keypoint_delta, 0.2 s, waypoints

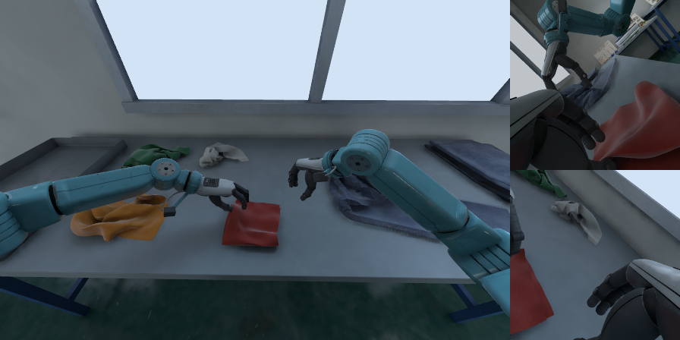R 130 374 353, -16 99 -6, -34 0 94, 42, tips 15 18 124, 21 75 125, 4 75 125. L -55 425 329, 42 91 3, -90 42 -8, 24, tips 15 -28 124, 21 -67 125, 4 -68 125. Base. Head 0 40. Camera 467, 0 64 77, 100 0 0

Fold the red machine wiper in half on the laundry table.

R500500500t500500500i500500500m500501500 L499498511510495501490505499t501490497i500507498m500503499 B500500500
